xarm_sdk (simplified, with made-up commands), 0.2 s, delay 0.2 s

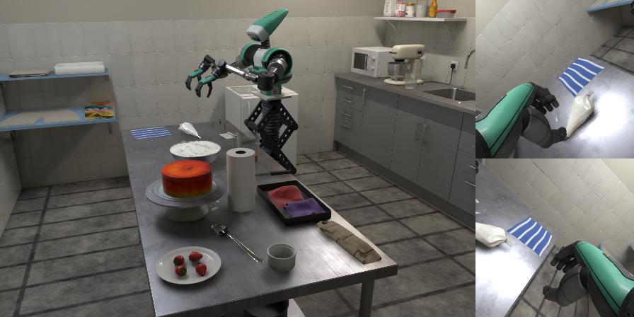R 487 -130 1086, 14 2 -99, 98 14 14, 40, tips 15 19 124, 21 74 125, 4 74 125, -12 75 122, -27 77 109. L 487 130 1087, 14 -1 -99, -98 14 -14, 40, tips 15 -19 124, 21 -75 126, 4 -75 126, -12 -75 121, -28 -77 109. Base. Camera 1143 2637 1594, -31 -89 -34, -94 33 -1
right.set_servo_cartesian([486.7, -129.6, 1086.4, 172.1, 0.1, 98.1])
right.set_gripper_position(353)
right.move_thumb(15.1, 19.4, 124.3)
right.move_index(21.0, 74.2, 125.4)
right.move_middle(4.0, 74.3, 125.1)
right.move_ring(-12.3, 74.6, 121.9)
right.move_little(-27.3, 76.8, 109.2)
left.set_servo_cartesian([487.2, 130.1, 1086.8, -172.0, 0.5, -98.3])
left.set_gripper_position(357)
left.move_thumb(15.0, -19.3, 124.3)
left.move_index(21.2, -74.6, 125.6)
left.move_middle(4.0, -74.6, 125.6)
left.move_ring(-12.2, -74.6, 121.2)
left.move_little(-27.7, -76.7, 109.0)
base.move(0.0, 0.0, 0.0)

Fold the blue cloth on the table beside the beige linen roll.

right.set_servo_cartesian([487.7, -129.2, 1039.1, 172.7, 0.1, 98.0])
right.move_thumb(15.2, 19.2, 124.3)
right.move_little(-27.1, 76.9, 109.1)
left.set_servo_cartesian([488.4, 130.8, 1039.5, -172.0, 0.6, -98.3])
left.set_gripper_position(358)
left.move_thumb(15.1, -19.1, 124.3)
left.move_index(21.2, -74.6, 125.5)
left.move_middle(4.0, -74.7, 125.5)
left.move_ring(-12.1, -74.6, 121.2)
left.move_little(-27.6, -76.9, 109.0)
